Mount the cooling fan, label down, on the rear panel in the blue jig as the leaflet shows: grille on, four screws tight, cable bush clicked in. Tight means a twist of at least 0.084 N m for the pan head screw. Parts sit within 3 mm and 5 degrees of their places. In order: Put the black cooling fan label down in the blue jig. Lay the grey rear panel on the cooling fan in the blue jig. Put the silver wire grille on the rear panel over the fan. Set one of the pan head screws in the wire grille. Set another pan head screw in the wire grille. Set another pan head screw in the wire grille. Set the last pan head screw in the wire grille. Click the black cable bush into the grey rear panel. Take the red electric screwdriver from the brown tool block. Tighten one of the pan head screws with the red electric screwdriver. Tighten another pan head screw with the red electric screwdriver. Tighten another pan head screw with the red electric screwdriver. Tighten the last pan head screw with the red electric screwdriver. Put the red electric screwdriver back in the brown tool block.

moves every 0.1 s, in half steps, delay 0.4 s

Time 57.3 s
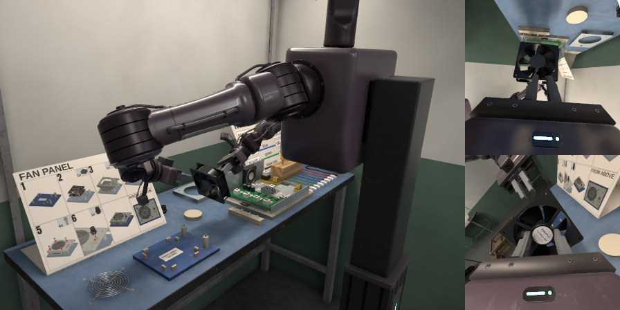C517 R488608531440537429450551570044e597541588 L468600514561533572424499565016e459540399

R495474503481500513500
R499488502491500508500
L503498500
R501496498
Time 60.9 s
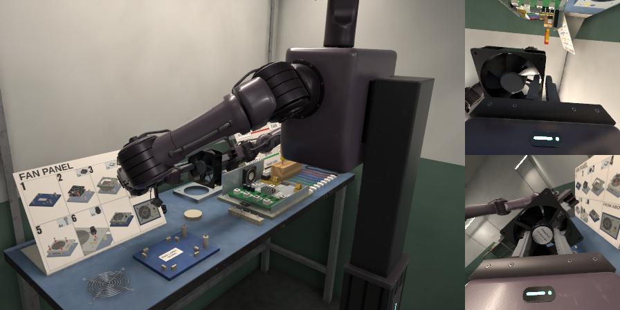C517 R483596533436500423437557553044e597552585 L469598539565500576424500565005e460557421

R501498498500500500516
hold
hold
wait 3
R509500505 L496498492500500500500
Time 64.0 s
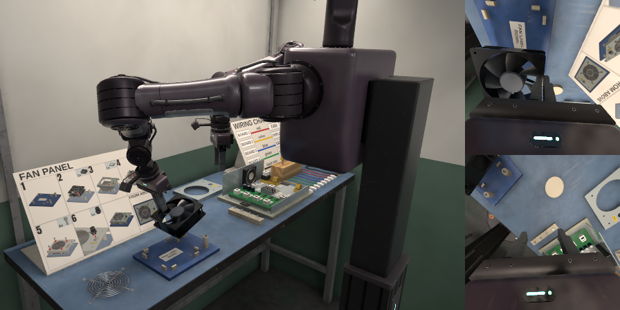C517 R493604549500600500474500597060e557507577 L450625504521595523424501565002e451527421

L498558490
L501540498
L504518498
hold
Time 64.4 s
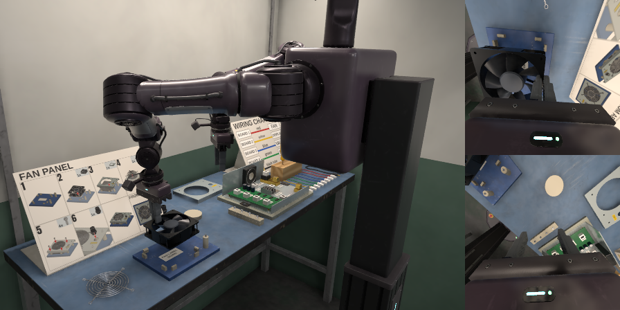C517 R493604549501600500474500597060e556507577 L446633496504600503424501565002e450528429

hold
hold
hold
hold
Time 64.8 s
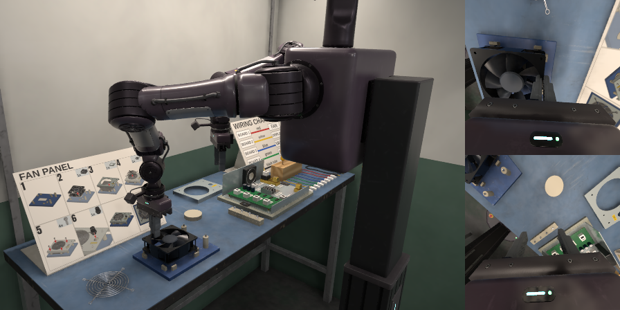C517 R493604549501600500474500597060e556507577 L445642495501600499423501564002e451532434

R504500501 L504494501
R504500501
hold
hold
L504502498503500503500
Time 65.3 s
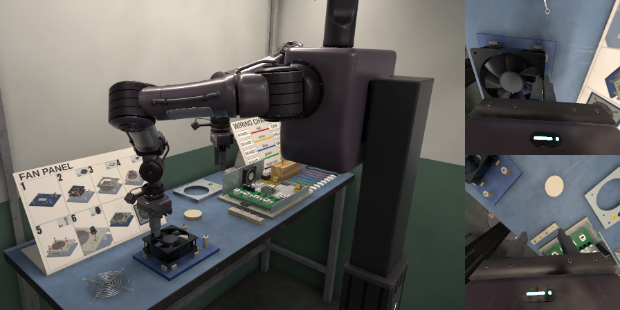C517 R493604549501600500474500597060e556507577 L445642495501600499423501564002e451532434

L503508497508500506500
L503512497
L501510498
L502508501
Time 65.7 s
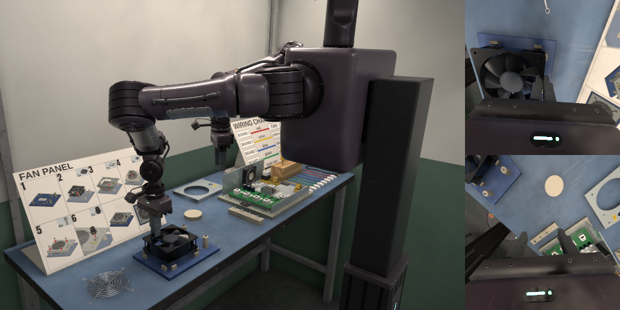C517 R493604549501600500474500597060e556507577 L446642496500600500423500564002e451531434

L502510501
R502500501 L502506501
L502502501
hold
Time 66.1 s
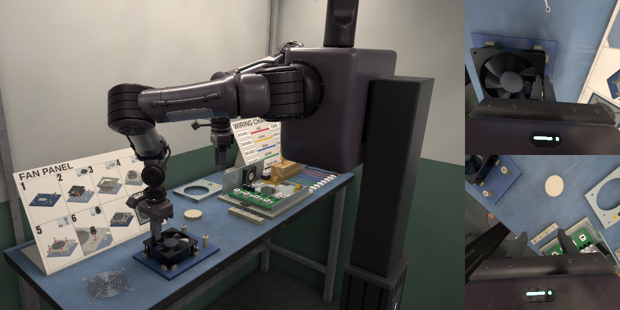C517 R493604549500600500474500597060e556507577 L446645495498600503423497564002e451533432

hold
hold
hold
L500500500503498500500
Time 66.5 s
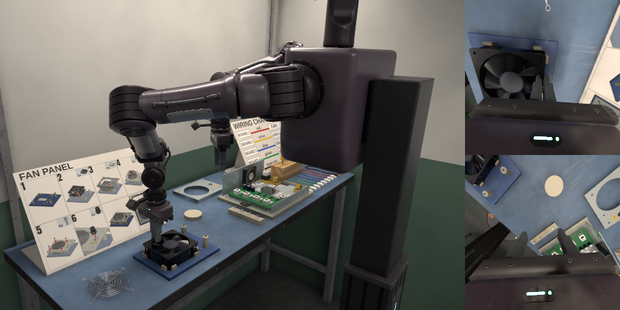C517 R493604549501600500474500597060e556507577 L446646495498600502423498564002e451534433

hold
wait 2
L502500501502500501514
L502500501502500501512
hold
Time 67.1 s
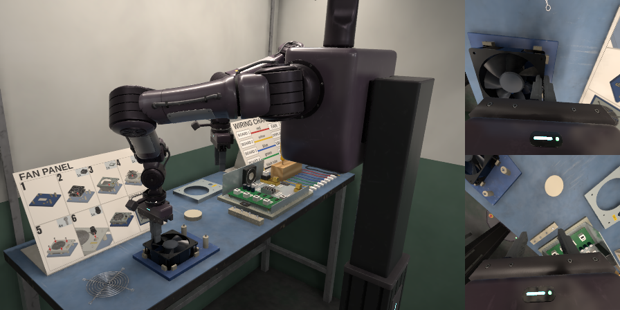C517 R493604549500600500474500597060e556507577 L446647495499600502423498564002e451534433

hold
hold
hold
L504492498
L503480497
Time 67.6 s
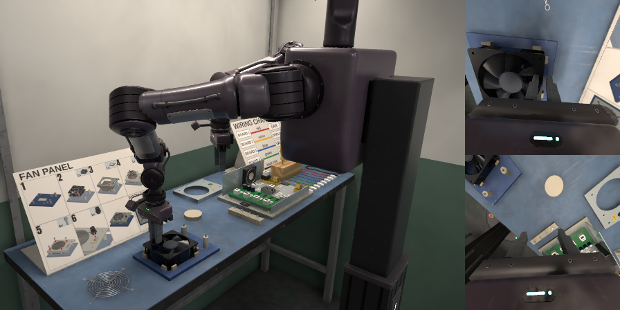C517 R493604549501600500475500597060e556507577 L446647495499600503423497564014e451534433

L501466498
L503452500
L515436494
L534418484496500499500
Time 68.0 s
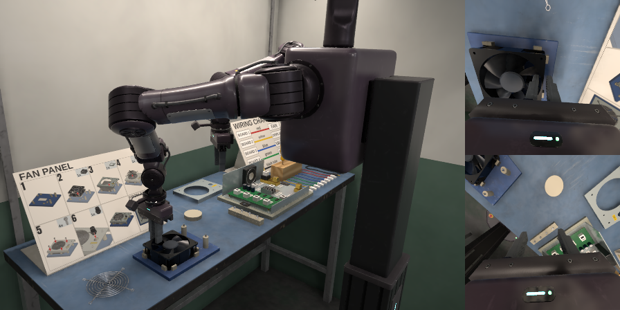C517 R493604549501600500474500597060e556507577 L446646495499600503423497564014e451534432

L542418480494500498500e498460483
L539434483
L527458489497500497500
hold
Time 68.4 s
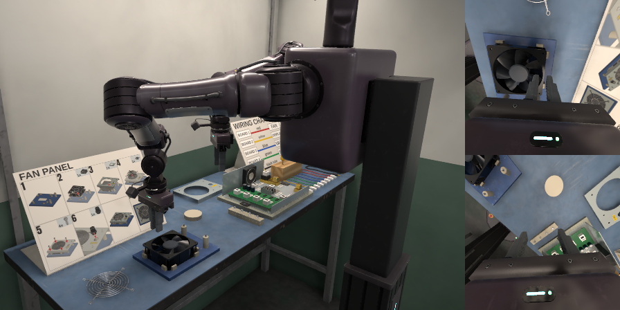C517 R493604549501600500474500597060e556507577 L448634494499600503423497564014e451529428

L503496500
hold
hold
B503500500
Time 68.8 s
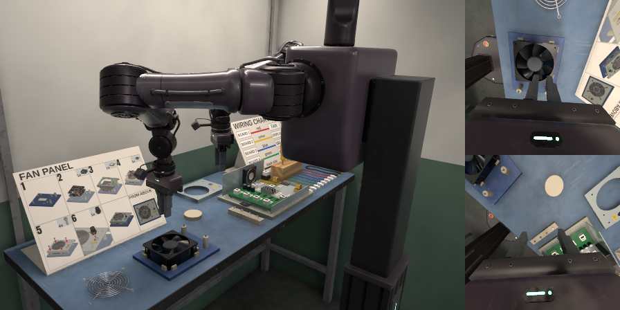C517 R493604549500600500474500597060e556507577 L454622491500600500423500564014e450522424

B509500500
B519499500
B528499500
B535499500
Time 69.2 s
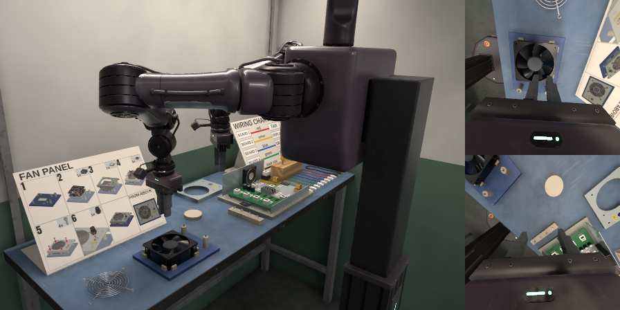C517 R493604549501600500474500597060e556507577 L454622491500600500423500564014e450522424

B539499500
B540499500
B537499500
B532499500
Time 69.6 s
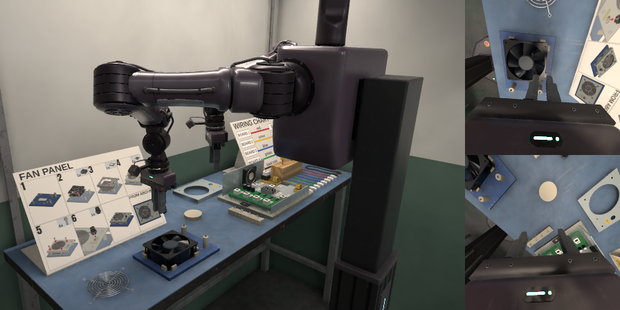C517 R486604555500600500475500597060e550507582 L447622497500600500423500564014e445522429

B525499500
B516499500
B506499500
hold
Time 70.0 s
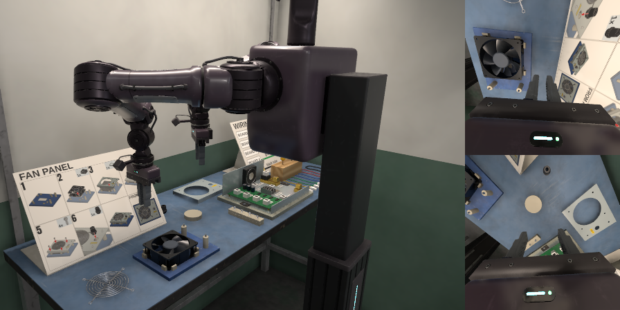C517 R473604567501600500474501597060e538507593 L434622509500600500423500564014e432522440

hold
hold
hold
hold
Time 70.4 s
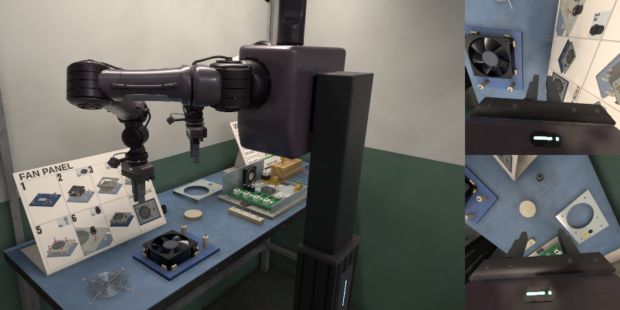C517 R469604571501600500474501597060e533507598 L430622513500600500423500564014e426522445

hold
hold
hold
R504498498 L504498498
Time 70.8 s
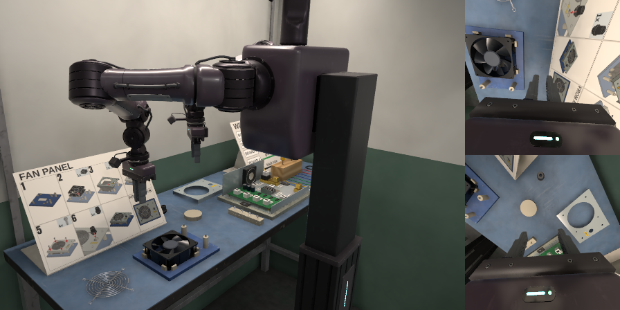C517 R470604570500600500474500597060e533507598 L430622512500600500423500564014e427522445

R503508500e497510497 L503506500e499510507
R502522501e497524497 L502522501e499524507
R502536501e497540497 L502536501e501538506
R503546500e496548499 L502546501e499548504
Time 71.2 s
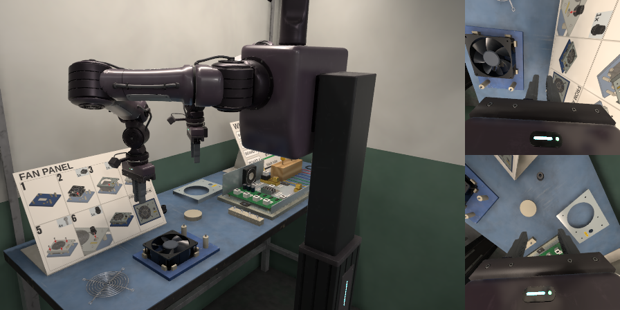C517 R470604570500600500474500597060e533507598 L430622512500600500423500564014e427522445

R503552500e496550499 L503550500e499548507
R503550500e496550499 L503550500e499546507
R506542499e496546499 L503542500e499544504
R504532501e498536499 L503532500e499538504
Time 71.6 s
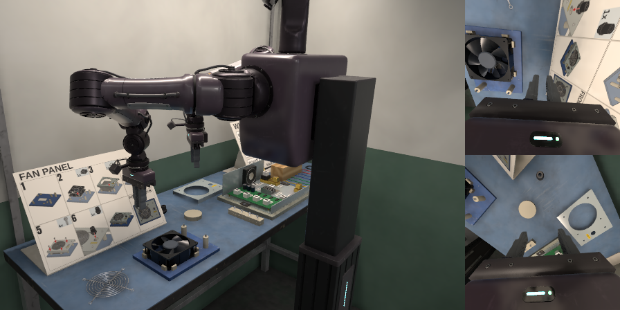C517 R469610571501600500474500597060e532512598 L430628512500600500423500564014e427527445

R503536500e497538497 L503534500e499538504
R503540500e497544497 L504538498e499542504
R503538500e497544497 L503538500e499544504
R503530500e498540499 L503532500e500540503
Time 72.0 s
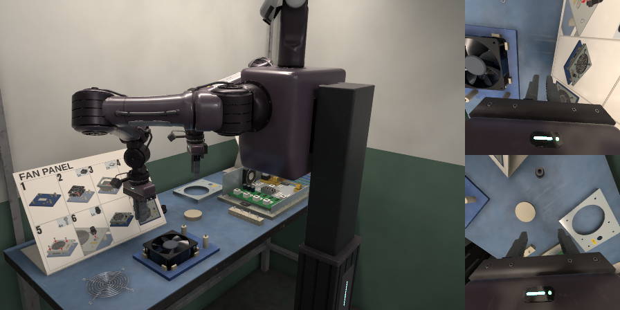C517 R469621570501600500474500597060e532522598 L430639513500600500423500564014e427537446

R503516500e498526499 L503516500e500526503
R503504500
hold
L503500500
